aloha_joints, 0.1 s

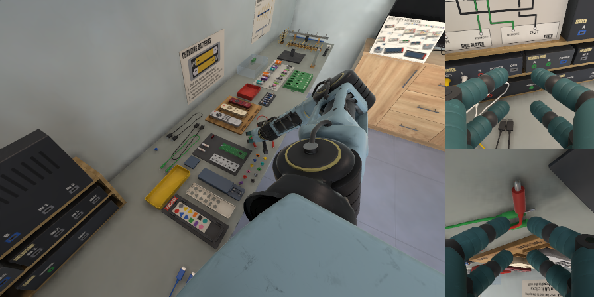R joints 64 90 -122 79 8 -14 26, 346 -686 849, 46 -41 -79, 66 75 0, 15, tips 19 -16 130, 19 15 130, -19 15 130, -19 -15 130. L joints 51 132 -105 140 -104 -30 -94, 343 403 1090, 94 -17 -31, -17 -98 0, 20, tips 19 18 131, 19 -18 131, -19 -18 131, -19 19 131. Torso joints 805. Base. Head -54 49. Camera 96 -64 1503, 38 -54 -75, -81 -58 0
[0.893, 2.307, -1.832, 2.441, -1.822, -0.521, -1.637, 0.18, 0.019, 0.018, 0.131, 0.019, -0.018, 0.131, -0.019, -0.018, 0.131, -0.019, 0.019, 0.131, 1.123, 1.571, -2.124, 1.383, 0.144, -0.239, 0.449, 0.13, 0.019, -0.016, 0.130, 0.019, 0.015, 0.130, -0.019, 0.015, 0.130, -0.019, -0.015, 0.130, 0.805, 0.000, 0.000, 0.000, -0.948, 0.850]

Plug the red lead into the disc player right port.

[0.893, 2.307, -1.832, 2.441, -1.822, -0.521, -1.637, 0.17, 0.019, 0.018, 0.131, 0.019, -0.018, 0.131, -0.019, -0.019, 0.131, -0.019, 0.019, 0.131, 1.060, 1.535, -2.136, 1.351, -0.368, -0.265, 0.963, 0.17, 0.019, -0.018, 0.131, 0.019, 0.018, 0.131, -0.019, 0.018, 0.131, -0.019, -0.018, 0.131, 0.805, 0.000, 0.000, -0.001, -0.947, 0.850]
